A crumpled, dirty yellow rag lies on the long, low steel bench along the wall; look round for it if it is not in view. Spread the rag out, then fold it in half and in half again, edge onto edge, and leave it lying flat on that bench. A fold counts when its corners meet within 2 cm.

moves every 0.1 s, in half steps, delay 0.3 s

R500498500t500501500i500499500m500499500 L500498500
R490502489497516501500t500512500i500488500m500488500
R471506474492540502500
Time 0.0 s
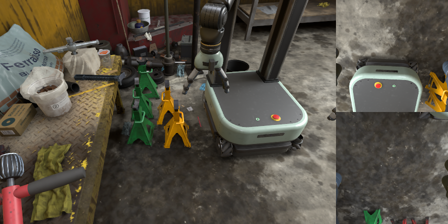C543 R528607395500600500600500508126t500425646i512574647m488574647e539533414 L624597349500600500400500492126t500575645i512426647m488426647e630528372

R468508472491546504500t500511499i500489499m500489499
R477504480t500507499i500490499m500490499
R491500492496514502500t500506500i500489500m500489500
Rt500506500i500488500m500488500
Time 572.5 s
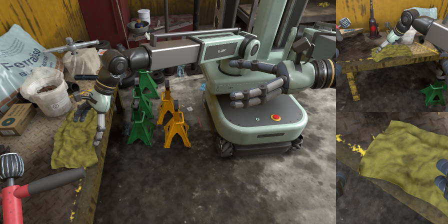C543 R427619363450580467438493578113t500434646i512563647m488564647e477575398 L536566348404518520520500598126t500575645i512426647m488426647e604562358

R484468555496544507500
R486474547497536505500
R492484530498522503500
R496490514499512502500
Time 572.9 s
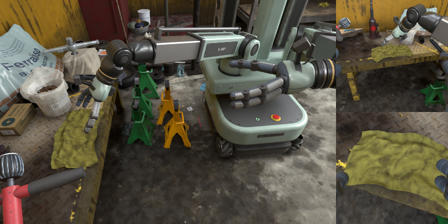C543 R424612374439576478462496592112t500435646i512563647m488564647e480572402 L536566348404518520520500598126t500575645i512426647m488426647e604562358

hold
hold
hold
R498502487503490499500t500505500i500496500m500495500
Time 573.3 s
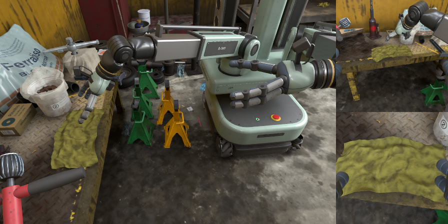C543 R422609380435575487477497597112t500435646i512563647m488564647e481570403 L536566348404518520520500598126t500575645i512426647m488426647e604562358

R496510472505476496500
R491528444508452491500m500495500
R486546420513428486500t500502500i500496500m500495500
R485562415514412485500t500502500i500496500
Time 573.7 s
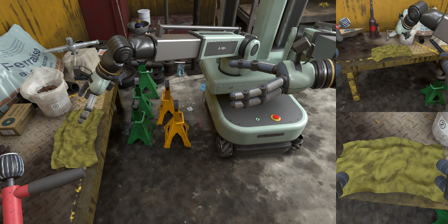C543 R422609380435575487477497597110t500436646i512563647m488563647e481570402 L536566348404518520520500598126t500575645i512426647m488426647e604562358

R487572423514410485500i500496500m500497500
R494574443510428487500t500503499
R498574460506450490500t500501500i500499500m500497500
R502566476503474495500t500508501i500494501m500492501
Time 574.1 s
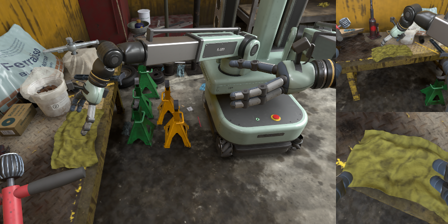C543 R420616368448580472445493583100t500440646i512558647m488557646e472573400 L536566348404518520520500598126t500575645i512426647m488426647e604562358

R501558487t500502500i500498500m500497500
R501548494t500508500i500493500m500495500
R502538497t500497499i500502499m500504499
R503530499m500504500
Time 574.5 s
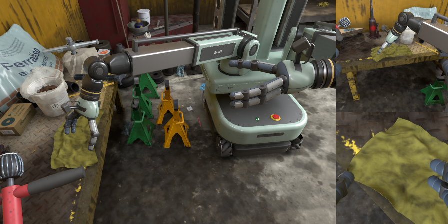C543 R419629360464585461420494560094t500443646i512555647m488553647e462581398 L536566348404518520520500598126t500575645i512426647m488426647e604562358

R502522501
R500512500
Rm500501500
Ri500501500
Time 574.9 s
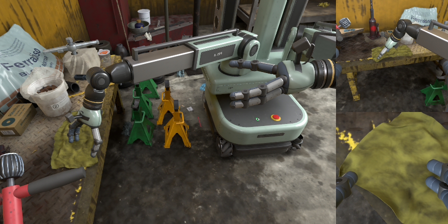C543 R420637359465585460419494558090t500445646i512553647m488553646e462588397 L536566348404518520520500598126t500575645i512426647m488426647e604562358

hold
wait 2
R503500499502500504500
R503502499504500505500
R503500499504500505500m500501500
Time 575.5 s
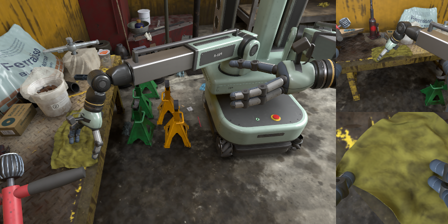C543 R419639359465585460419494558094t500444645i512555647m488555647e462589397 L536566348404518520520500598126t500575645i512426647m488426647e604562358

hold
hold
R501498498
hold
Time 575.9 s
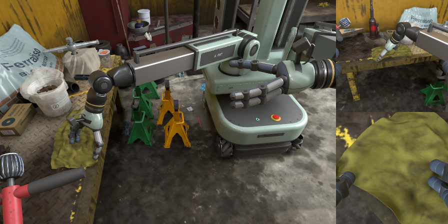C543 R420639359463585462419491558094t500444645i512555647m488555647e463590396 L536566348404518520520500598126t500575645i512426647m488426647e604562358

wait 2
R503498499t500494500i500506500m500506500
R505498496t500483500i500513501m500515500
R507498495m500516500
R507496495498502499500i500512500m500513499
R507496495m500504500
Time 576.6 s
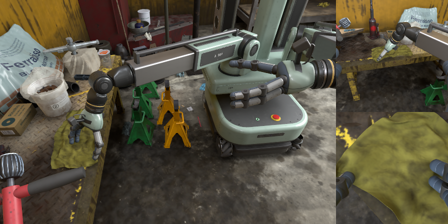C543 R420639359463585462419491558097t500443645i512556647m488557647e463590396 L536566348404518520520500598126t500575645i512426647m488426647e604562358

R507496495t500499500
R507496495
R507498495m500499500
hold
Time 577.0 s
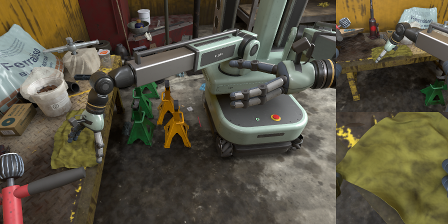C543 R421639358463585462420491559126t500427645i512572647m488574646e464590395 L536566348404518520520500598126t500575645i512426647m488426647e604562358

R504498498
R504498498
R505498496502502501500
R506498494
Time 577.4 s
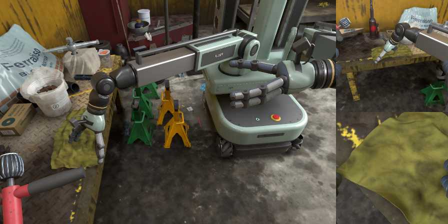C543 R422639357463585462420491559126t500426645i512573647m488572647e465590395 L536566348404518520520500598126t500575645i512426647m488426647e604562358

hold
R504498498
hold
hold
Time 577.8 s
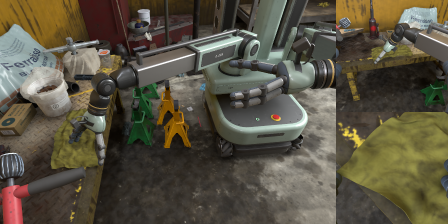C543 R422640357462585463420491560126t500426645i512573647m488572647e466590394 L536566348404518520520500598126t500575645i512426647m488426647e604562358

hold
R502488501
R502480501
R502478501
hold
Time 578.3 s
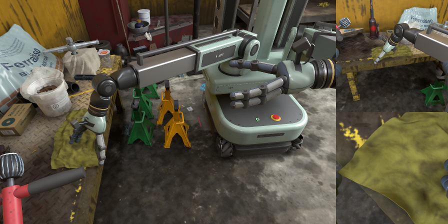C543 R423640356462585463420491560126t500426645i512573647m488572647e466590393 L536566348404518520520500598126t500575645i512426647m488426647e604562358

hold
hold
hold
R499484502
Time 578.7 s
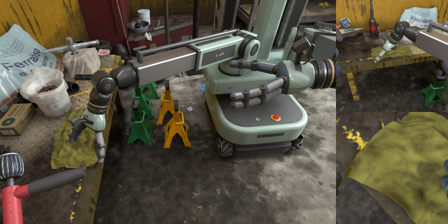C543 R423637356462585463420491560126t500426645i512573647m488572647e466588394 L536566348404518520520500598126t500575645i512426647m488426647e604562358

R499470506500502500500
R492452521499512502500
R485444542496528502500
R475452574494552503500
R466466598492570502500
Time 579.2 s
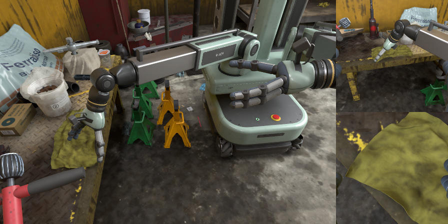C543 R423635357462585463421491560126t500426645i512573647m488572647e466586394 L536566348404518520520500598126t500575645i512426647m488426647e604562358

R460480616491582504500
R461490618491584504500
R469506600493570505500
R476522576495552504500
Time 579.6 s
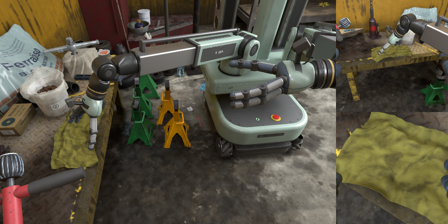C543 R418628370452583473442493581126t500426645i512573647m488572647e468581399 L536566348404518520520500598126t500575645i512426647m488426647e604562358

R485540554496536502500
R489546538499524502500
R494534522499514502500
hold
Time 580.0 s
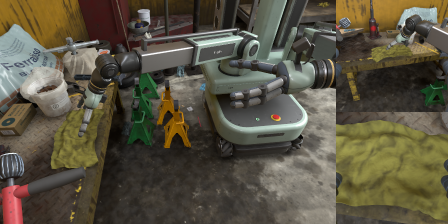C543 R412629386443581490477496597126t500426645i512573647m488572647e468583405 L536566348404518520520500598126t500575645i512426647m488426647e604562358

hold
R502498501
hold
hold
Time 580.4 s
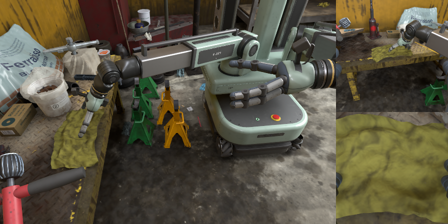C543 R411635390442581494485497599126t500426645i512573647m488572647e468588406 L536566348404518520520500598126t500575645i512426647m488426647e604562358

R502506501
R502516501
R500518500
R501514498
R504506500
R511502504500502500500
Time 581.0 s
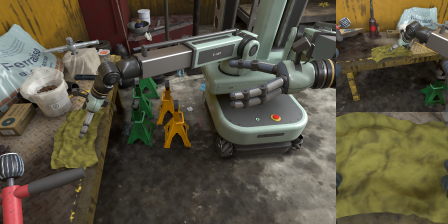C543 R411636390441581494485496599126t500426645i512573647m488572647e468589407 L536566348404518520520500598126t500575645i512426647m488426647e604562358

R518498508
R525498512500504500500
R530496515500504500500
R530496515500504500500
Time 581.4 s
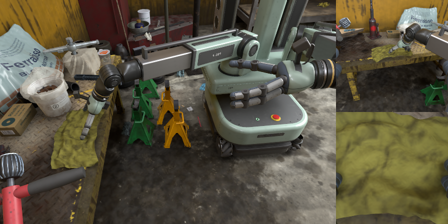C543 R412639390441581494486496599126t500426645i512573647m488572647e469591407 L536566348404518520520500598126t500575645i512426647m488426647e604562358

R527496513
R520498509500502500500
hold
hold
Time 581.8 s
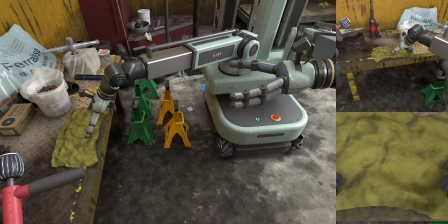C543 R416639392441581496488496599126t500426645i512573647m488572647e473591408 L536566348404518520520500598126t500575645i512426647m488426647e604562358

hold
hold
hold
R503500499
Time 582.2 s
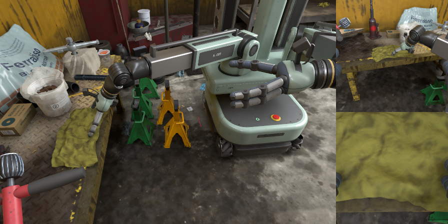C543 R418639394441581496489496599126t500426645i512573647m488572647e475591409 L536566348404518520520500598126t500575645i512426647m488426647e604562358

R504500500500502500500
R509500501500504500500
R512498503500506500500
R515498502500506500500
R517498503498508499500
R514500504
R510500503496506500500
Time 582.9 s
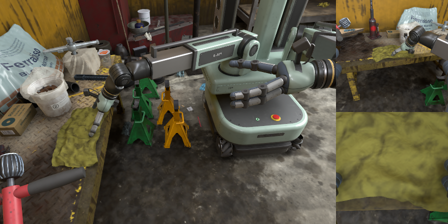C543 R419639394441581497490496599126t500426645i512573647m488573646e476592409 L536566348404518520520500598126t500575645i512426647m488426647e604562358

Rm500499501
hold
R502498501500500500500
hold
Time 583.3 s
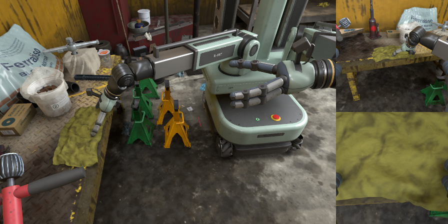C543 R422639394442581499494497600126t500426645i512573647m488573646e478592409 L536566348404518520520500598126t500575645i512426647m488426647e604562358

hold
R500484500t500513500i500489499m500489499
R500470500
R503456499t500511500i500490499m500490499
R504452500502498501500t500507500i500489500m500489500
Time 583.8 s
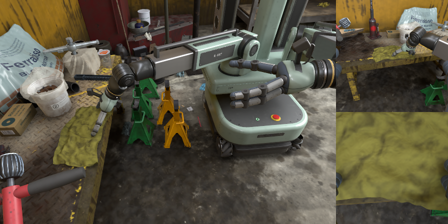C543 R422639394442581499495498600126t500426645i512573647m488572647e479592409 L536566348404518520520500598126t500575645i512426647m488426647e604562358

R505452503510490503500t500505500i500487500m500488500
R508456507521478508500t500505500i500487500m500488500
R514460520534462513500t500506500i500488500m500488500
R520464530544450519500t500507500i500488500m500488500
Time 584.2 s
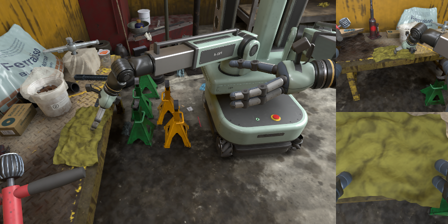C543 R422634394442581499494498600102t500440646i512559646m488559647e479587409 L536566348404518520520500598126t500575645i512426647m488426647e604562358

R526474538551444520500t500508500i500488500m500488500
R529482542554440522500t500508500i500488500m500488500
R533492543559436523500t500509500i500490500m500490500
R537502545560432524500t500509500i500495500m500495500
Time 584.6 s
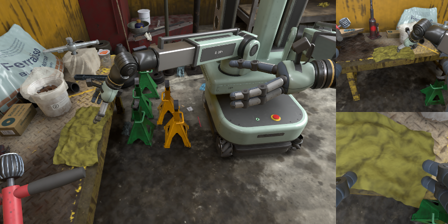C543 R424627397437577500477481595080t500447646i512544646m488544647e483584411 L536566348404518520520500598126t500575645i512426647m488426647e604562358

R539510544564430526500t500509500i500496500m500496500
R539516541564430526500t500511500
R532520533560434524500t500505499i500495499m500494499
R524526523555442521500t500515496i500487497m500487497
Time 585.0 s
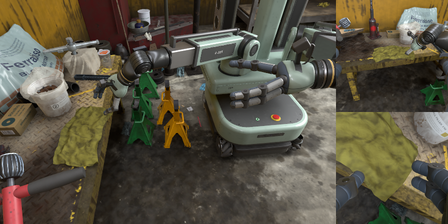C543 R429625404427568499451448570058t500457646i512532647m488532647e494587418 L536566348404518520520500598126t500575645i512426647m488426647e604562358

R514534515542454515500t500504499i500498500m500498500
R508542510532464512500t500512498i500494499m500495499
R503548506524472510500t500497502i500507502m500507502
R500552504521478508500
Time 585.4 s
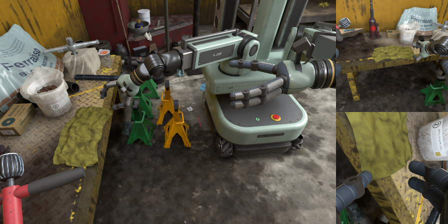C543 R434629410420559492441423525042t500468645i512527646m488526646e504595428 L536566348404518520520500598126t500575645i512426647m488426647e604562358

R495548504515482506500i500506501m500506501
R488540505511488504500
R479526504505492503500
R474512501t500499500
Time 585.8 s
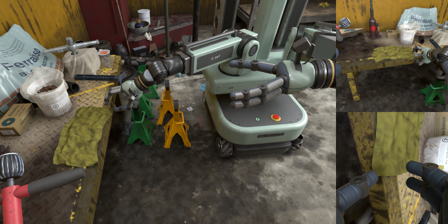C543 R435637411418556487444417501038t500472645i512527646m488527647e506602432 L536566348404518520520500598126t500575645i512426647m488426647e604562358

R472502500
R478496499
R485494498
hold
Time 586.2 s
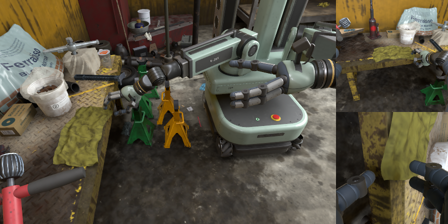C543 R431642412418555484446416494043t500470646i512530647m488530647e504607433 L536566348404518520520500598126t500575645i512426647m488426647e604562358

hold
hold
hold
R502492501t500505500i500495500m500495500
